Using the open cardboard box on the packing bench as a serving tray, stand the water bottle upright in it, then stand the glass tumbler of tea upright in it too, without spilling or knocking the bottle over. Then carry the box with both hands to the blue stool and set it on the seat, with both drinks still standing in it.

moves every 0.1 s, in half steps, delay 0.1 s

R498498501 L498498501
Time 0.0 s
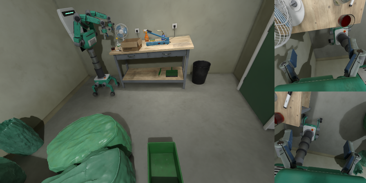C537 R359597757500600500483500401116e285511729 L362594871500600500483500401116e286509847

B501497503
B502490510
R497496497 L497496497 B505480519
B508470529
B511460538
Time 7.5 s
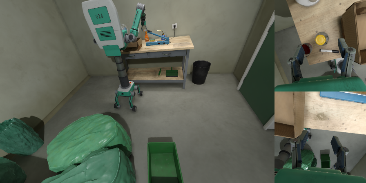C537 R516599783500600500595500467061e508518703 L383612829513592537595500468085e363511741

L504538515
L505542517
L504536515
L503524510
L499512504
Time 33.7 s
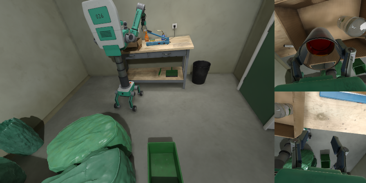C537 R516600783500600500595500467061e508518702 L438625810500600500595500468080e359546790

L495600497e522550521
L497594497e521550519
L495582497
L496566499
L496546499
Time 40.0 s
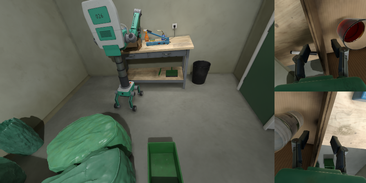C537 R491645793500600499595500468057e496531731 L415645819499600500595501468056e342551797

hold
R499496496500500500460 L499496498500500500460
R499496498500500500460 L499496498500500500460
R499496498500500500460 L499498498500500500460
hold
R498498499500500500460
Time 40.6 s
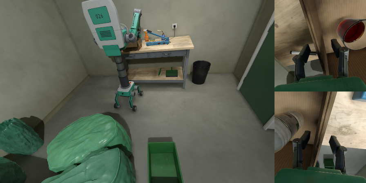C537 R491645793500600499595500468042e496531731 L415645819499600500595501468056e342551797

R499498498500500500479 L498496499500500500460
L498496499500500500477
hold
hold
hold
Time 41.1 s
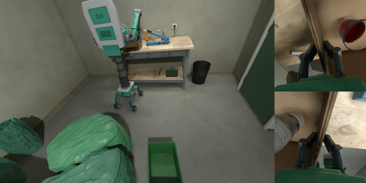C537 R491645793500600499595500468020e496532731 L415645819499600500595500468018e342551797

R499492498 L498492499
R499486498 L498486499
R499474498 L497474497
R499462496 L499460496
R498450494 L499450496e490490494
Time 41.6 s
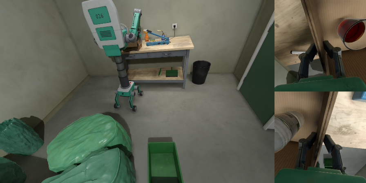C537 R491643793499600499595500468020e496531730 L415644819499600500595501468018e342550797

R499444496 L499446496
R499446498 L497450497
R499454498e507492488 L498454499
R499468496e509498494 L498466499
R499480496 L499478498
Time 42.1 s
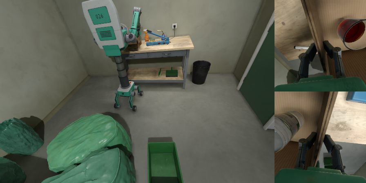C537 R491631793500600499595500468020e496526724 L415631819499600500595500468018e339545794

R499488498
L498492499
hold
hold
B499500500
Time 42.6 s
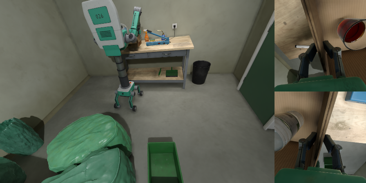C537 R491630793500600499595500468020e496525723 L415630819499600500595501468018e339545794

B493499501
B482497503
B468495504
B456493506
B446491507
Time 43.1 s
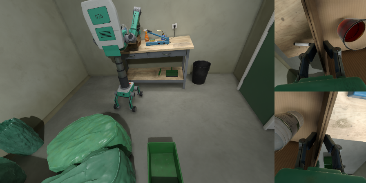C537 R488630785500600499595500468020e494525712 L412631811499600499595500468018e336545781

B440490508
B437490509
B439490509
B442491508
B448492507
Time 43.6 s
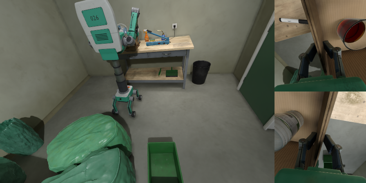C537 R480630755500600499596500471020e488525683 L403630778499600500596501471018e328545747

B458494506
B470495504
B483498502
B495498500
B503496495
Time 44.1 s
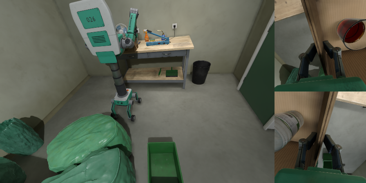C537 R476630739500600500596500473020e485526671 L399630761499600500596501473018e325545733

B508492489
B511487482
B514482476
B517477470
B520474464
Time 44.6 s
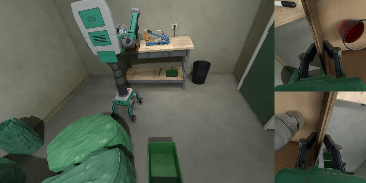C537 R488630738500600499594500467020e497525667 L413630764500600500594500467018e342545741

B522470459
B525466453
B528462448
B530458443
B532454439
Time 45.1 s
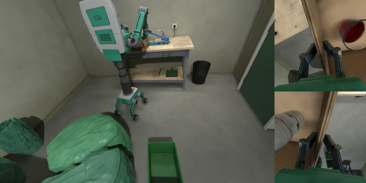C537 R526630726500600499588500452020e524525654 L456630765499600500588500452018e384545754

B534451435
B536449431
B538446427
B539444424
B540442422
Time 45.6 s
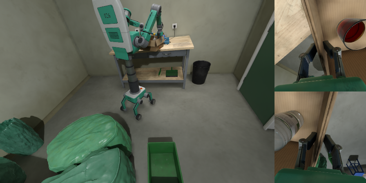C537 R578630697499600499573500431020e558525628 L520630753499600500573500431018e449545760

B541440420
B542438418
B542437416
B543437416
B543437416
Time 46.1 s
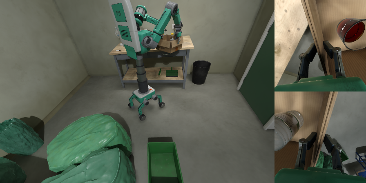C537 R623630654499600499552500414020e583525595 L582630722499600500552500414018e508545751

B543437416
B542437416
B542438418
B541440420
L493492498 B540441421
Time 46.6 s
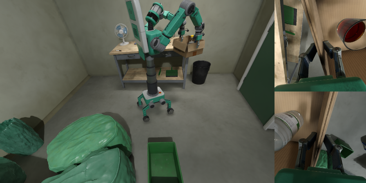C537 R660630584499600500520500402020e604525538 L644630662499600500520501402018e590545710

B539443424
B538446427
B536448430
B534451434
B533454438
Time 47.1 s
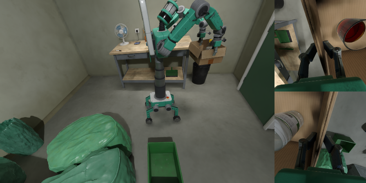C537 R671630527499600500496500400020e606525502 L675630607499600501495501400018e630545673

B530458442
B528461447
B525465453
B523469458
B520474463
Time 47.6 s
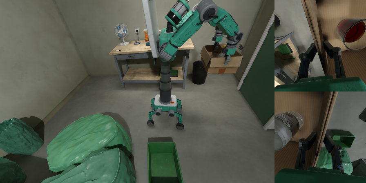C537 R669630478499600501475500403020e601525468 L690630556500600501475501403018e659545630

B517478469
B513482475
B510486481
B507491487
B504495493
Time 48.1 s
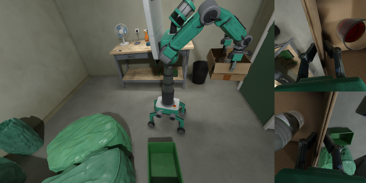C537 R664630453499600501464500407020e595525450 L693630527500600501464501407018e672545604

B503499496
B506500495
B513501491
B521501486
B528500480
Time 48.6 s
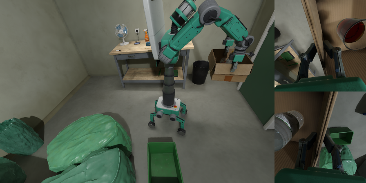C537 R665629449500600500462500408020e597525446 L696630523500600500462500408018e678545598

B534500475
B540500471
B546500467
B551500463
B556501459
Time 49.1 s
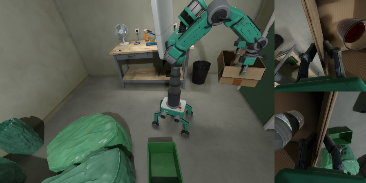C537 R672630433499600500454500411020e603525437 L710630504500600501454501411018e697545582

B560500456
B564500453
B568499450
B571499448
B572499447
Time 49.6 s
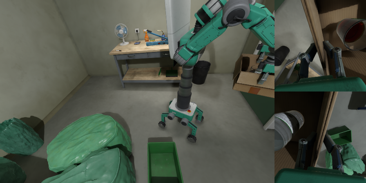C537 R682630400499600500438500422020e616525414 L732630462500600501438500422018e737545537

B574499446
B575499445
B575499445
B574499445
B573499446
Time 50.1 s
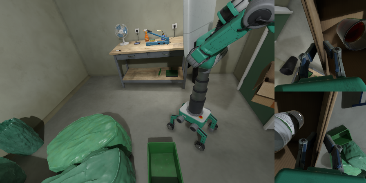C537 R686630362499600501424500436020e623525390 L747630413500600501424501436018e767545485

B571499448
B569499450
B565499452
B562500454
B558500457
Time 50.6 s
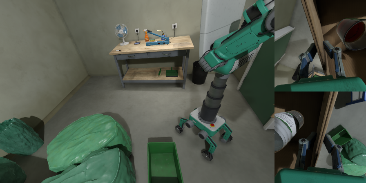C537 R683630330500600501414500449020e626525371 L752630370500600501414501449018e782545443

B553500461
B547500465
B542500469
B536500474
B530501479
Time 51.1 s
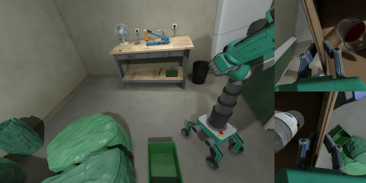C537 R675630302500600501407500463020e625525350 L750630332500600501407501463018e791545398

B523501483
B516501488
B509500493
B504500496
B506501495
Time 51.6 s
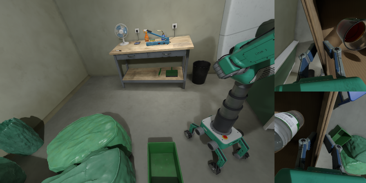C537 R672630294500600501405500467020e624525345 L748630320500600501405501467018e792545386

B512502491
B520503484
B528504478
B536506472
B543506467
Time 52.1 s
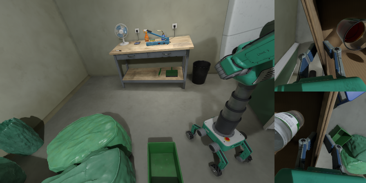C537 R669630286500600501404500473020e624525338 L746630308501600501404501473018e794545368

B549507461
B555507457
B560507453
B564507450
B567508447
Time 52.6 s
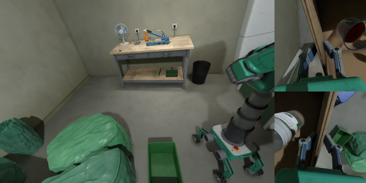C537 R660630266500600501401500486020e623525325 L739630277500600500401501486018e795545333

B570509445
B572509443
B573509442
B573508442
B573508443
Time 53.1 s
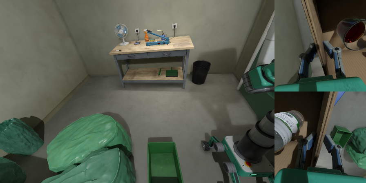C537 R638630237500600501400500509020e614525301 L718630229501600500400500509018e783545266

B571508444
B568508446
B565508448
B561508452
B556508456
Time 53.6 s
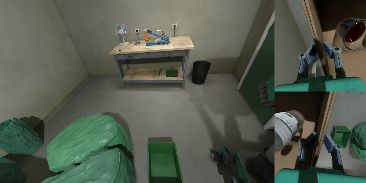C537 R613630215500600501404500528020e603525283 L690630192501600500404501528018e762545217

B550507460
B545506465
B538505470
B530504476
B523503482
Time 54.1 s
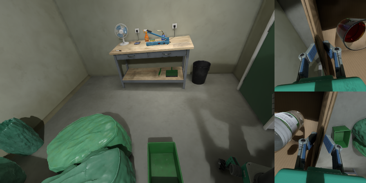C537 R595630204500600501409500541020e595525273 L668630171501600500409501541018e745545188

B515502488
B508502493
hold
hold
hold
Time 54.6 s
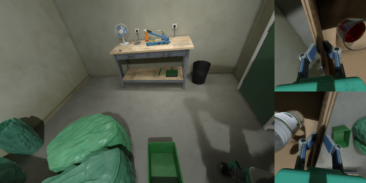C537 R590630202500600501410500543020e593525272 L662630167501600500410501544018e741545182

hold
hold
R501496502 L501496502
R501504504e498516494 L503504503e496514499
R503516503e498530494 L503516503e498528499
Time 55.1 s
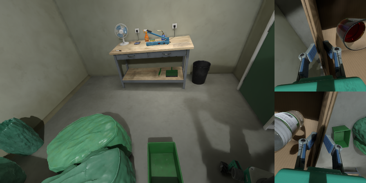C537 R591630202500600501410500543020e593525271 L663630167501600500410501543018e741545182

R503532503e497544495 L503532503e497544497
R501544502e496550491 L501544502e495552495
R501548502e497552490 L501548504e493550496
R501540504e498548492 L503540503e495548497
R503532503e499546496 L503532503e498546499
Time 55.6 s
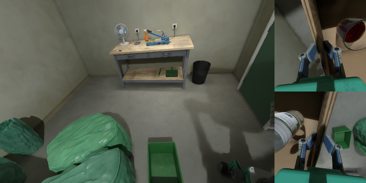C537 R591642202500600501410500543020e593537271 L663642167501600500410501543018e740557182

R503532503e499548496 L503534503e498546499
R503538503e497550495 L503538503e496548499
R501538502e497548495 L501536502e495548497
R501534502e497546495 L501534502e495546497
R501532504e499544496 L501532504e498544499
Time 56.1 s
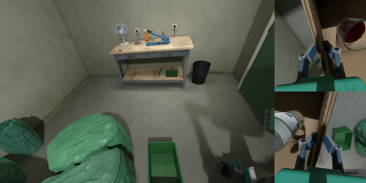C537 R591653202500600501410500543020e593549271 L663653167501600500410501543018e740568182

R503526503e499544498 L503526503e499544498
R503514503e498536501 L503514503e500536500
hold
hold
hold
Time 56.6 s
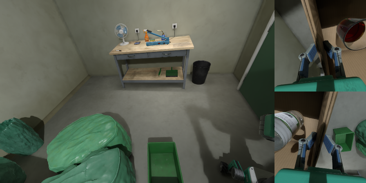C537 R591659202500600501410500543020e593554272 L663659167501600500410501543018e741574182

hold
L502496501
R501496502 L502498501
R501502502 L501502502
R501512502 L501512502
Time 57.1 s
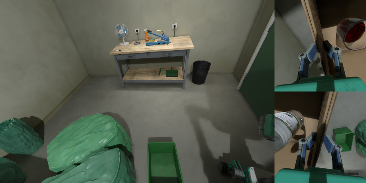C537 R591659202500600501410500543020e593554271 L663659167501600500410501544018e741574182

R499526502 L499524502
R496538501 L497538503
R494554502 L494554502
R492566500 L492566500e473544482
R490574501 L492576500e470552481
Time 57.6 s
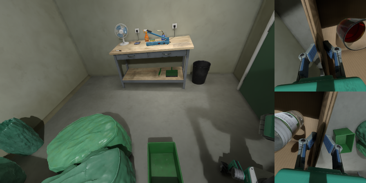C537 R589671202500600501410500543020e592561265 L661671167501600500410501543018e736580180

R490578501 L490580501e467554484
R490582503 L492582502e465554486
R492582502 L492582502e466556488
R492580500 L492580502e466556490
R492580502 L492580502e469558492
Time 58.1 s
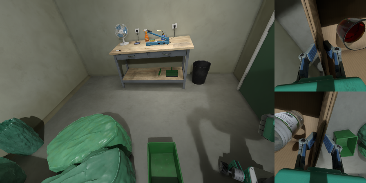C537 R586694201500600501410500544020e589575254 L658694166501600500410501544018e728594177

R494576502 L494578502e469564492
R496574501 L497576503
R498570501 L499570502
R499568502 L501568502
R501568504 L501568502
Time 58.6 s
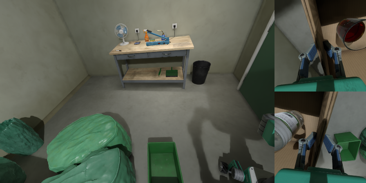C537 R585716201500600501410500543020e588591246 L657716166501600500410501543018e720608176

R503568503 L503568503
R502568501 L503568503e485568500
R501568502 L502568501
R502568501 L502570501
R502566501 L502568501
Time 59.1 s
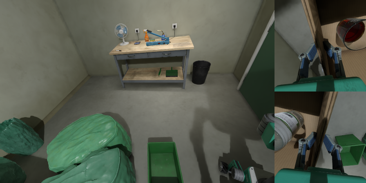C537 R585734201501600501410500543020e588605242 L657734166501600500410501543018e717620176

R501564502 L503566503
R501560504 L501560504e493566512
R501548502 L502548501
R502536501 L502536501
R502520501 L502520501
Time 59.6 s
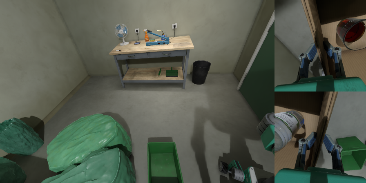C537 R585752201500600501410500543020e588622240 L657752166501600500410501543018e714636179

R501508502 L503508503
L502498501
R502494501
hold
hold
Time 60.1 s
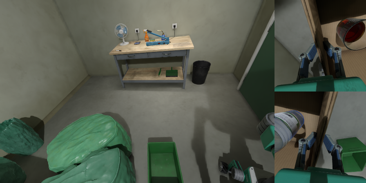C537 R585757201500600501410500543020e589626239 L657757166501600500410501543018e713640180

hold
hold
hold
L502492501
hold
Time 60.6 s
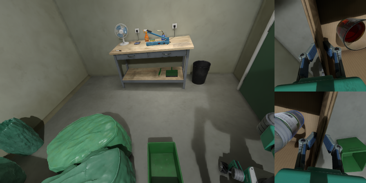C537 R585757201500600501410500543020e589626239 L657757166501600500410501543018e713640180

R500492500
hold
hold
R502496501 L502498501
R502500501 L502502501
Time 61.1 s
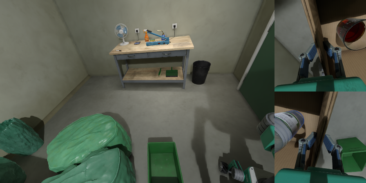C537 R585756201500600501410500543020e589626239 L657756166501600500410501543018e713639180

R502504501 L502504501
R501506502 L502504501
R501506504 L503504503
R501504502 L502506501
R502504501 L502506501
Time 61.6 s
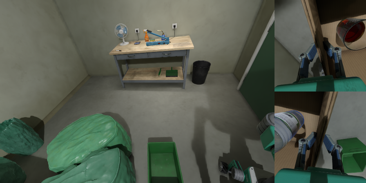C537 R585760201501600501410500543020e589629240 L657759166501600500410501543018e712643181

R502504501 L502504501
R502492501 L502492501
hold
hold
hold
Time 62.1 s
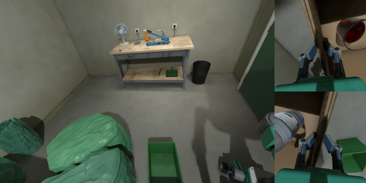C537 R585760201500600501410500543020e589629239 L657760166501600500410501543018e712643181

hold
hold
R501496502 L502494501
R501498502 L502496501
L502498501
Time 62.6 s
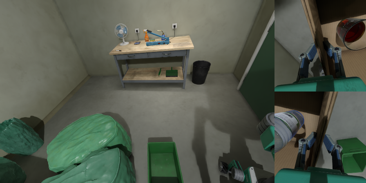C537 R585760201500600501410500543020e589629239 L657760166501600500410501543018e712643181

hold
hold
R501494502 L502494501
hold
hold
